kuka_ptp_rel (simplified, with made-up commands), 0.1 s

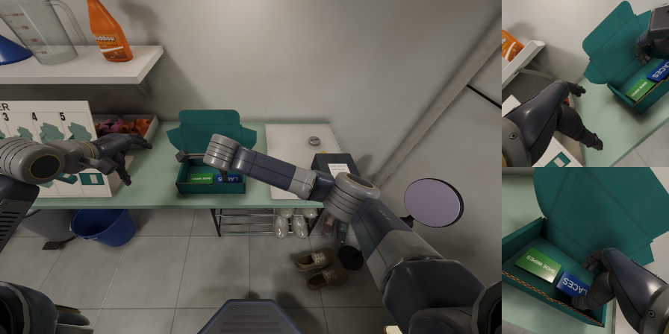R joints -2 64 -71 79 23 -88 68, 539 83 51, 4 0 -100, 100 3 4, 62, tips 15 4 124, 24 81 125, 6 81 125, -10 41 65, -21 39 59. L joints 85 67 -74 113 66 -63 9, 488 323 145, 23 -5 -97, -95 20 -24, 96, tips 15 13 123, 23 -106 124, 6 -106 125, -10 -40 66, -21 -39 60. Torso joints 450. Base. Head 0 49. Camera 112 2 559, 66 0 -75, 0 -100 0

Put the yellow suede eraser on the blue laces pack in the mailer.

R: PTP_REL {A1 2.46, A2 0.97, A3 0.80, A4 2.76, A5 1.44, A6 -1.31, A7 -1.69}
R: GRIP(55.1)
R: SET_thumb({thumb_x 0.0, thumb_y 2.3, thumb_z 0.0})
L: PTP_REL {A1 -0.09, A2 0.15, A3 0.14, A4 0.00, A5 0.10, A6 -0.10, A7 0.09}
SET_torso({t1 -1.0})
